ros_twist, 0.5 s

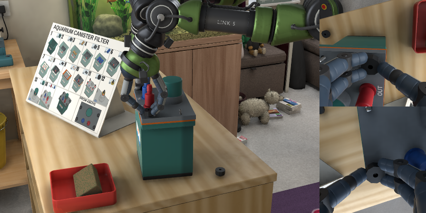R 726 -95 206, 4 13 -99, -10 99 13, 13, tips 0 -15 143, 12 15 145, -12 16 145. L 714 81 209, -12 -5 -99, 99 -2 -12, 13, tips 0 15 142, 12 -15 145, -12 -15 145. Base. Camera 736 1124 672, -4 -91 -40, -100 6 -2

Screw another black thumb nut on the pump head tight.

right_twist: {linear: {x: 0.000, y: -0.002, z: -0.001}, angular: {x: -0.01, y: 0.00, z: 0.02}}
right_gripper: {position: 0.000}
right_thumb: {thumb_x: 0.000, thumb_y: -0.019, thumb_z: 0.014}
right_index: {index_x: 0.000, index_y: 0.016, index_z: 0.008}
right_middle: {middle_x: 0.000, middle_y: 0.012, middle_z: 0.008}
left_twist: {linear: {x: 0.000, y: 0.000, z: -0.002}, angular: {x: 0.01, y: -0.01, z: 0.00}}
left_gripper: {position: 0.000}
left_thumb: {thumb_x: 0.000, thumb_y: 0.024, thumb_z: 0.024}
left_index: {index_x: 0.000, index_y: -0.020, index_z: 0.014}
left_middle: {middle_x: 0.000, middle_y: -0.020, middle_z: 0.015}
cmd_vel: {linear: {x: 0.000, y: 0.000}, angular: {z: 0.000}}
